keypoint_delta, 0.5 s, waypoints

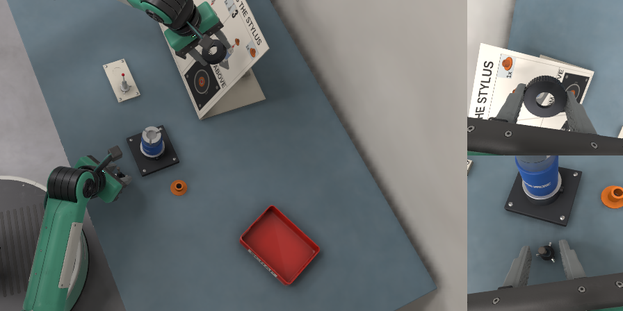R -141 1198 433, 35 83 43, 78 0 -62, 40. L 68 986 657, 50 86 4, -77 47 -43, 54. Camera 1232, 10 92 38, 99 -11 0

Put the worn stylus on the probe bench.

R485470485500500500500500500 L500500501506496503493503495
